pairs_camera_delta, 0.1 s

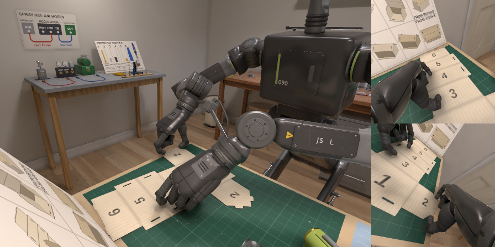R -42 89 679, -4 93 38, -78 21 -59, 32, tips 16 15 108, 16 80 109, 6 44 71, -10 40 63, -21 39 57. L -18 159 482, -30 70 65, 78 -21 59, 39, tips 16 -9 116, 15 -84 117, 6 -44 74, -10 -40 66, -21 -39 60. Base. Camera 339, 3 -92 -38

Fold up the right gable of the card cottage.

R: position x=+0 y=+4 z=+2 rotation rx=+0.2 ry=+0.0 rz=-0.1 grip=-15 thumb thumb_x=+1 thumb_y=+11 thumb_z=-1 index index_x=+2 index_y=-12 index_z=-2 middle middle_x=+0 middle_y=+0 middle_z=-2 ring ring_x=+0 ring_y=+0 ring_z=-2 little little_x=+1 little_y=+1 little_z=-2 | L: position x=+0 y=+4 z=+2 rotation rx=-0.1 ry=+0.1 rz=-0.1 grip=+1 thumb thumb_x=-3 thumb_y=+1 thumb_z=+0 index index_x=+0 index_y=+0 index_z=-1 middle middle_x=+0 middle_y=+0 middle_z=+1 ring ring_x=+0 ring_y=+0 ring_z=+0 little little_x=+0 little_y=+0 little_z=+0
